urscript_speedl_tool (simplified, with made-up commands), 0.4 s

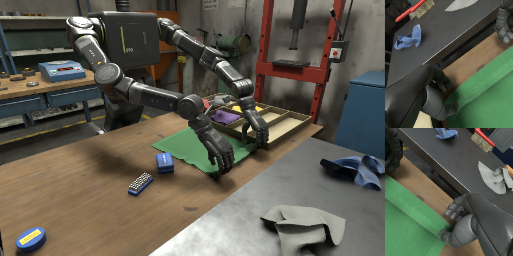R 85 431 638, 0 99 13, 81 7 -59, 32, tips 15 24 124, 21 71 125, 4 70 125, -13 71 121, -28 73 109. L 220 431 775, -12 99 -1, -61 -7 79, 32, tips 15 -23 124, 21 -71 125, 4 -70 125, -13 -71 121, -27 -73 109. Base. Camera 1272, -1 42 91, 100 2 0

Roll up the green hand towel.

right: speedl(in_tool([0.002, 0.007, 0.035, 0.01, 0.00, -0.05]), a=5)
right: rq_move(198)
right: set_thumb([-0.001, 0.009, -0.001])
right: set_index([0.000, -0.005, 0.000])
right: set_middle([0.000, -0.007, -0.003])
right: set_ring([0.000, 0.000, 0.000])
right: set_little([0.000, 0.000, 0.000])
left: speedl(in_tool([-0.003, -0.003, 0.033, -0.02, 0.00, 0.05]), a=5)
left: rq_move(168)
left: set_thumb([0.000, 0.000, 0.000])
left: set_index([0.000, 0.000, 0.000])
left: set_middle([0.000, 0.000, 0.000])
left: set_ring([0.000, 0.000, 0.000])
left: set_little([0.000, 0.000, 0.000])
set_base([0.000, 0.000, 0.000])
